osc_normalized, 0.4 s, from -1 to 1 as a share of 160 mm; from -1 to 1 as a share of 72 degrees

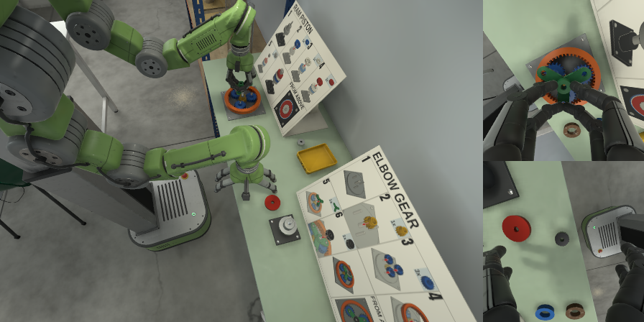R 391 -285 55, 0 0 -100, -95 32 0, 126, tips 19 -91 136, 18 91 136, -18 90 136, -18 -91 136. L 500 100 97, 0 1 -100, 85 -53 0, 17, tips 18 17 146, 18 -16 146, -18 -6 142, -18 6 142. Base. Camera 288 -534 727, 16 44 -88, 95 -32 1

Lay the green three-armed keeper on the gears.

[0.000, -0.002, -0.001, 0.000, 0.000, 0.000, -1.00, 0.000, 0.000, 0.000, 0.000, 0.000, 0.000, 0.000, 0.000, 0.000, 0.000, 0.000, 0.000, -0.007, -0.108, -0.007, -0.003, 0.004, -0.027, 0.97, 0.000, 0.016, 0.010, 0.000, -0.028, 0.018, 0.000, -0.026, 0.012, 0.000, 0.026, 0.012, 0.000, 0.000, 0.000]
